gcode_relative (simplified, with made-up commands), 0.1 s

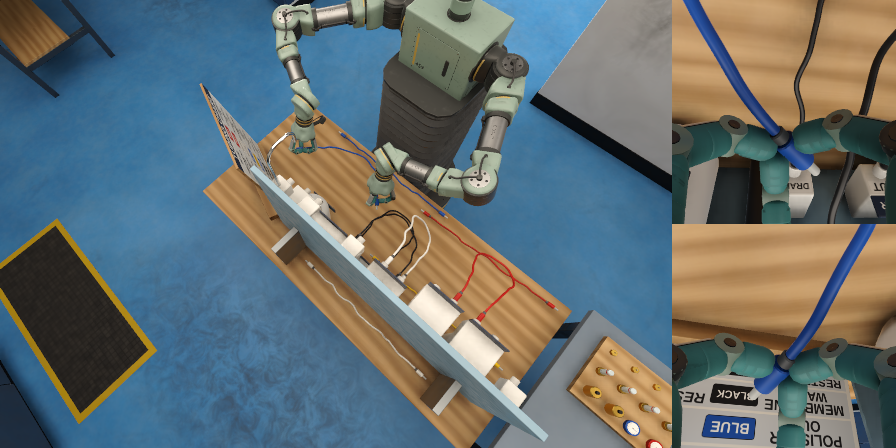R 539 -226 167, 26 -2 -97, 59 80 15, 8, tips 0 -15 132, 9 7 131, -5 9 131. L 496 125 145, 23 7 -97, -58 81 -8, 9, tips 0 15 132, 9 -8 131, -5 -9 131. Base. Camera 906 400 1301, -20 -26 -94, -69 72 -5

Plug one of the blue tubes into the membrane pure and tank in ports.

T1 G91 G1 X3.3 Y22.7 Z5.0 A0.8 B-0.1 C4.0 S0.0
T2 G91 G1 X8.3 Y-1.2 Z4.6 A-0.3 B0.1 C-4.0 S0.0
